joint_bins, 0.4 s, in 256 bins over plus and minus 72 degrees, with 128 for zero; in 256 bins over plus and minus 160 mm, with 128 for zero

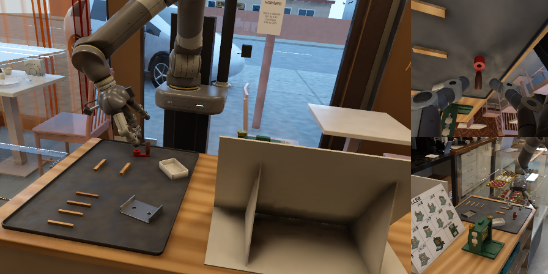R joints -21 36 -56 118 24 89 78, 453 -71 74, -9 46 -88, -98 -20 0, 35, tips 0 -30 175, 30 125 157, 0 28 178, -30 125 157. Torso joints 755. Base. Camera 1291 245 464, -91 -10 -39, -14 99 9

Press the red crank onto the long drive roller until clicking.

131 134 132 128 135 124 125 59 128 128 128 128 128 128 128 128 128 128 128 128 128 128 128 128
